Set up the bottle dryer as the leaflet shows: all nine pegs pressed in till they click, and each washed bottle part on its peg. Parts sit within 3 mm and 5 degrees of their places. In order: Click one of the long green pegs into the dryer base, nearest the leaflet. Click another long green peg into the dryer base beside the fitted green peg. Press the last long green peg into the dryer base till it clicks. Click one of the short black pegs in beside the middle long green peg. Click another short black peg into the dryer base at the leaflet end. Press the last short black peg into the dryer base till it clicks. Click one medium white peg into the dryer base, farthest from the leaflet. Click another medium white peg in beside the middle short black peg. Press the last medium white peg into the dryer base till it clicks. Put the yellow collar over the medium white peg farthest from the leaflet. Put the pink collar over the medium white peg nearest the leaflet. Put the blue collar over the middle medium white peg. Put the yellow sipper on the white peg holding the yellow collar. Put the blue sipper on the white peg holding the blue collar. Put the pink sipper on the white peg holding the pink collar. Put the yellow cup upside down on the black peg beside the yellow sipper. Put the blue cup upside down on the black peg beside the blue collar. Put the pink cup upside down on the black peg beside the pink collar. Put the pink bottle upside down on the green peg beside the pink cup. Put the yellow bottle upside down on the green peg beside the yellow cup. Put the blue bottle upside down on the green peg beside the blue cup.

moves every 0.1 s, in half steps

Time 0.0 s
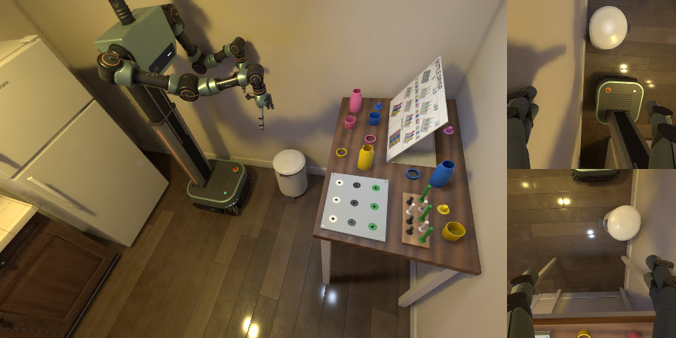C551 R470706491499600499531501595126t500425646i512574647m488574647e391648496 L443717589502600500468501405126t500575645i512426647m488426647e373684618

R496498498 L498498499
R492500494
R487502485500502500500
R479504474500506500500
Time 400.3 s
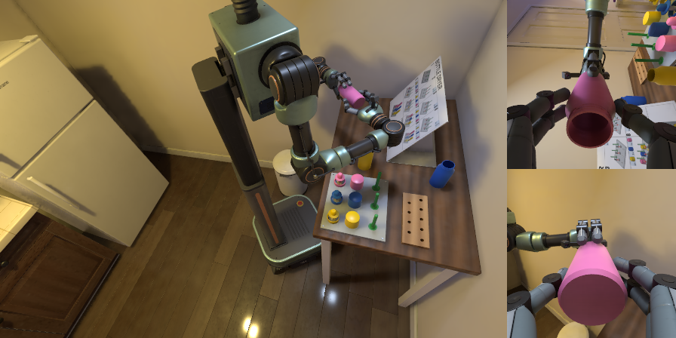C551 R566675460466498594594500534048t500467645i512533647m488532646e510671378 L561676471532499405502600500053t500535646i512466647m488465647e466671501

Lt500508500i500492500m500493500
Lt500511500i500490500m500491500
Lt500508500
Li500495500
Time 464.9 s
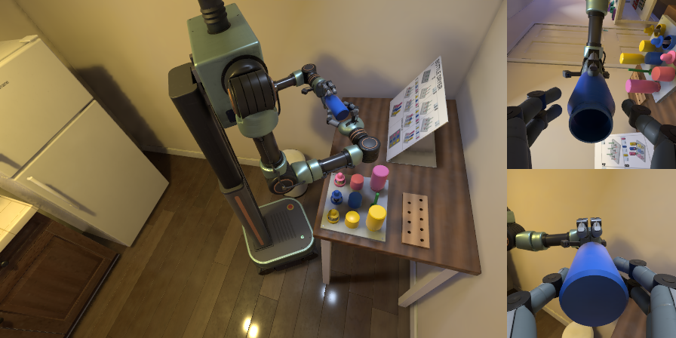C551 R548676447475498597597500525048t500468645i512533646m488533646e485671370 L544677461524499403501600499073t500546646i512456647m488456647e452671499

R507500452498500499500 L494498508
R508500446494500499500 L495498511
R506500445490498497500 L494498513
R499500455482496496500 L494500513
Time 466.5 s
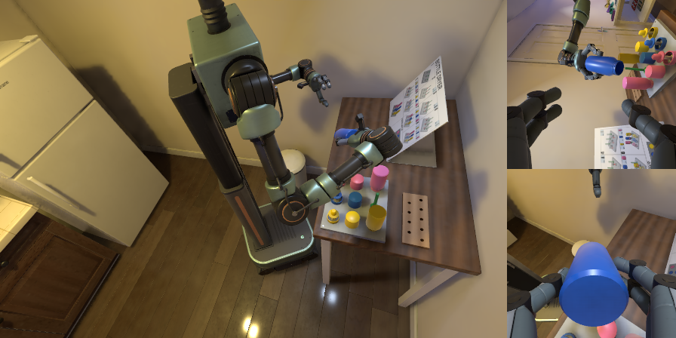C551 R551681413478564574596502526048t500468645i512533646m488533646e491661338 L540676472524499403501600499073t500546646i512456647m488456647e449669510

R507506459473504491500 L495498515
R507506459471504491500 L496498513
R508506455471504491500 L496498513
R512504457474506490500 L493500514
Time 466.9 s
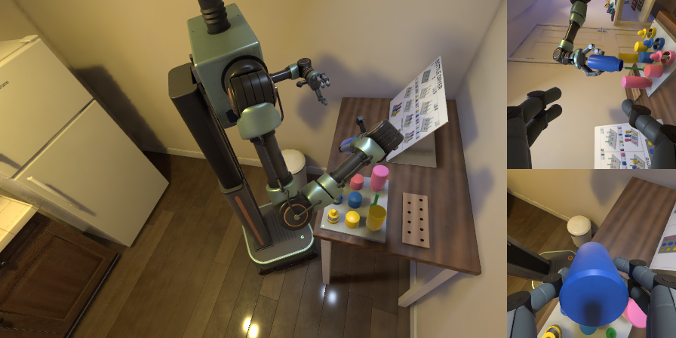C551 R553683405484578561597501524048t500468645i512533646m488533646e493658333 L540676475524499403501600499073t500546646i512456647m488456647e448669513

R513504455472506489500 L493500514
R514506453473506487500 L494498513
R514506453473506487500 L496498513
R515506452473506487500 L496500513
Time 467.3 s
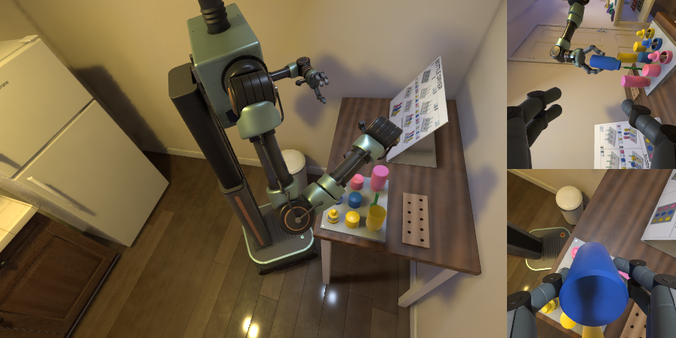C551 R557686393495591542598497519048t500468645i512533646m488533646e493655328 L539677479524499403501600499073t500546646i512456647m488456647e448668515

R516504452474506485500 L493500514
R516502452474508485500 L493498514
R516502452475508483500 L493498514
R517502455477508484500t500516496m500486497 L493498514
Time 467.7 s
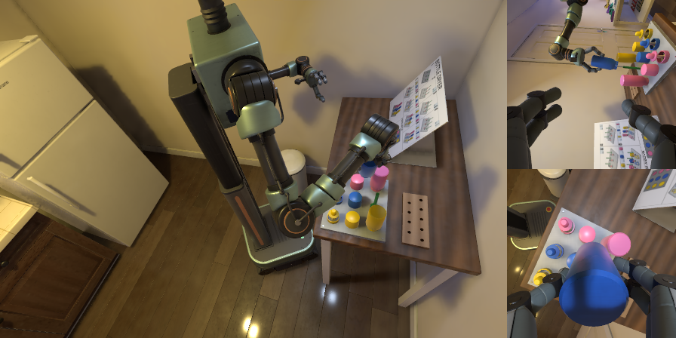C551 R561687382508597524598489515048t500468645i512533646m488533647e493652324 L538677482524499403501600499073t500546646i512456647m488456647e447667518

R517502460477508482500 L493498514
R516504463477508484500 L495500515
R515510469479508488500 L495500515
R516524481485504499500 L494498513
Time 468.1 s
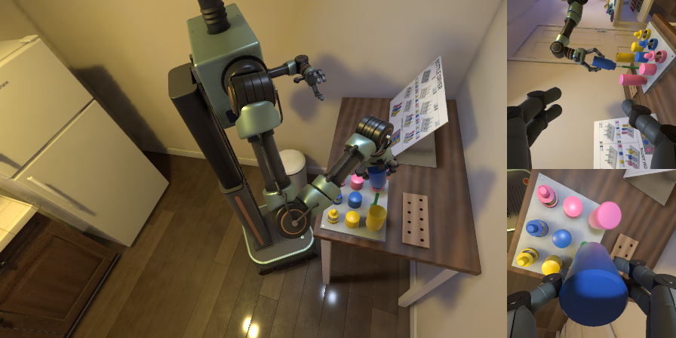C551 R566689374519598507597480511048t500468645i512533646m488533646e491653326 L537677485524499403501600499073t500546646i512456647m488456647e447666521

R515534492490502511500 L496498509
R513530500494500513500 L497498507
R508522502497500512500 L497498505
R502510501
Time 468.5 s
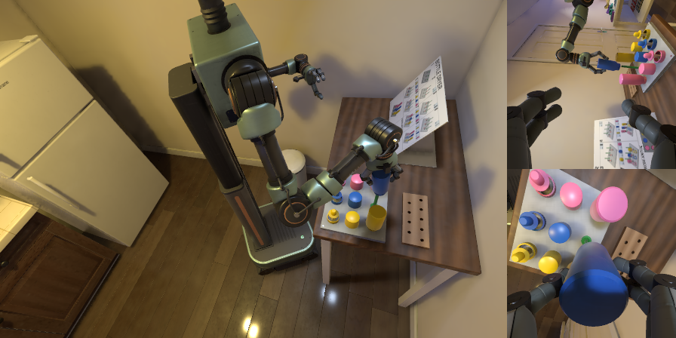C551 R569696373511599502599489512048t500468645i512533646m488533646e493660337 L537677487524499403501600499073t500546646i512456647m488456647e447665522

hold
hold
hold
R497502501
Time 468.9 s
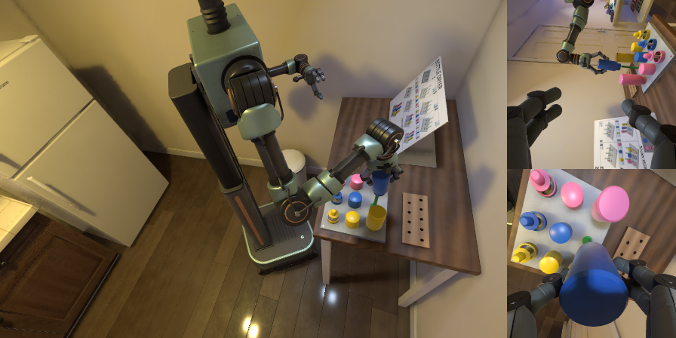C551 R569696373510599502599490511048t500468645i512533646m488533646e493661338 L537677486524499403501600499073t500546646i512456647m488456647e446665522

R499508502499500502500
R499512502
R499516502498500504500
R500520500
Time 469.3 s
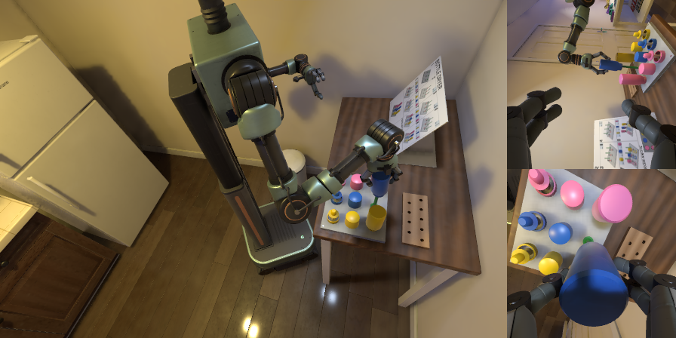C551 R569699373508600501599492512048t500468645i512533646m488533646e493662341 L537677487524499403501600499073t500546646i512456647m488456647e446665522

R503522499500500504500
R503526499499500506500
R502526501
R502526501498500504500
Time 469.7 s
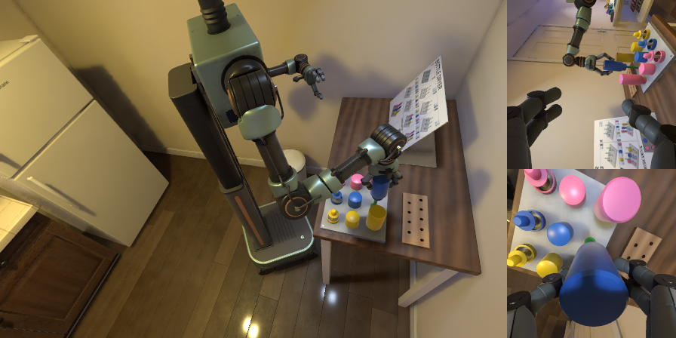C551 R570704373505600501599495512048t500468645i512533646m488533646e493664344 L537677487524499403501600499073t500546646i512456647m488456647e446665522

R502526501499500506500
R502526501499500506500
R501526503498500504500
R499526502
